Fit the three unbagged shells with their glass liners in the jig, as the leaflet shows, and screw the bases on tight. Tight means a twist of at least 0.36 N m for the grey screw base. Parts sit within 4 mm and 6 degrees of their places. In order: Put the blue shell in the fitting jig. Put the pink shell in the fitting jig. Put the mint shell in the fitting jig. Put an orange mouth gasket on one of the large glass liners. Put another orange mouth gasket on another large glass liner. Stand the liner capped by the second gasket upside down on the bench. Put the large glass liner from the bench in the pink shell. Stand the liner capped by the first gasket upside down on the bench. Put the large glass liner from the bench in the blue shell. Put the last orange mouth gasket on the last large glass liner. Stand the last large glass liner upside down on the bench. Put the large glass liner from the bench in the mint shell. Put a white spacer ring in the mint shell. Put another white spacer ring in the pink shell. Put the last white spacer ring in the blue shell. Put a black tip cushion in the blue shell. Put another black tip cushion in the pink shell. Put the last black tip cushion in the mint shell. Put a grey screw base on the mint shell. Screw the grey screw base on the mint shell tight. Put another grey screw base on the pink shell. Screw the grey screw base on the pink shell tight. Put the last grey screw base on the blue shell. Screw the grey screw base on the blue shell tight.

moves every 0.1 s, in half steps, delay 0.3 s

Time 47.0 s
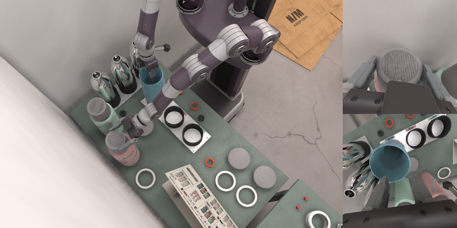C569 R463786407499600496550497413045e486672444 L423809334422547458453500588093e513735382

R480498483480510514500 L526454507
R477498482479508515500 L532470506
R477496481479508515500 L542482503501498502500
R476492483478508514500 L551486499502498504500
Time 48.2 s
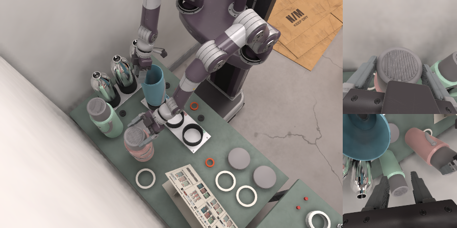C569 R450782397471587460539473412045e486671448 L448796334422547458450495587093e526713381

R487484502488506508500 L533492494
R487482502488504508500 L535492493504498503500
R487478497482504509500 L541490492506496504500
R486474489478504509500 L547488492508496507500
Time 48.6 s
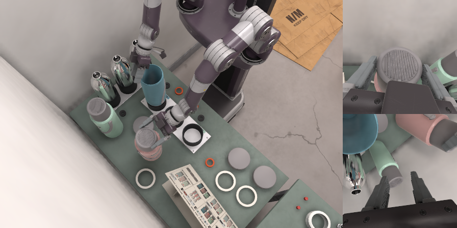C569 R447779395463578450537463415045e486671449 L460795332422547458448491585093e532709379

R486474480477500507500 L551488490512496510500
R483476471476494506500 L553486489514496511500
R481476463475490504500 L551488490515496512500
R479476459474488502500 L548488489518496513500
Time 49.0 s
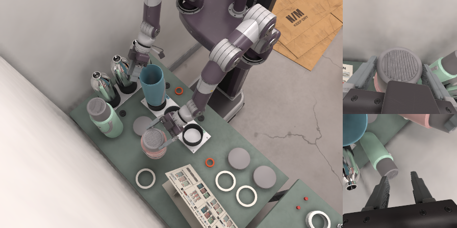C569 R443774394457569442537455419045e486671451 L468794330422547459447485583093e537706377

R485478463473486500500 L548488489521498514500
R493478468475486499500 L546486488522498516500
R502480477478486496500 L546486488523498518500
R509482482478484493500 L544486489523498518500
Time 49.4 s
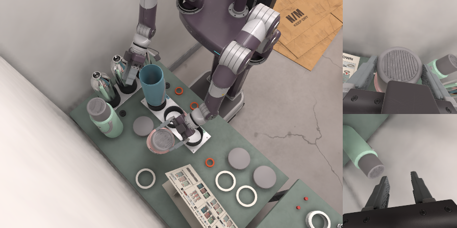C569 R439770386459556428543442431045e481674450 L479792328419545463447470579093e544703373

R512482485478482491500 L542488490522498516500
R512482485479482490500 L538486487522498516500
R513486486481482489500 L536486486522498516500
R514486488481482489500 L534486487519498515500
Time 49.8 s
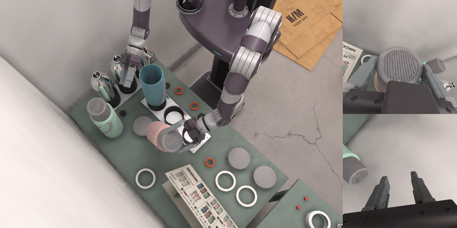C569 R439766380469544416547430446045e476677449 L489790326414541470451450571093e552702367

R515488490483482489500 L532486488518498513500
R513486495484482490500 L533486490518498513500
R516488501485482488500 L531484491518498513500
R521490505486482487500 L529484492518498513500
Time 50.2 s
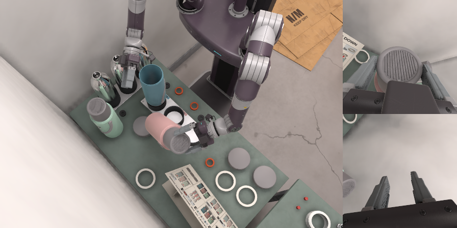C569 R442763377484533407547420463045e471680449 L497787323410536476457434561093e558703362

R525492510488480486500 L529484490519498515500
R527492513489478483500 L529484490519498515500
R528492515491480482500 L527484491518498513500
R529494517493480481500 L526482494519498515500
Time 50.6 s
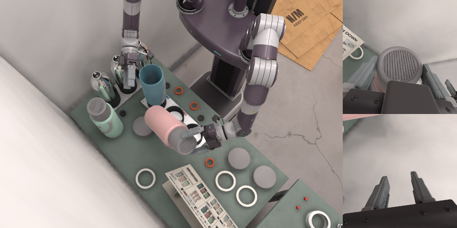C569 R445761376499524403544413478045e466683449 L503785320407530480463422551093e564704359

R528496519494480483500 L526482494519500515500
R527494522494480483500 L525482492519500515500
R526494525495480482500 L527482491519500515500
R526496525496480484500 L525480492519500515500
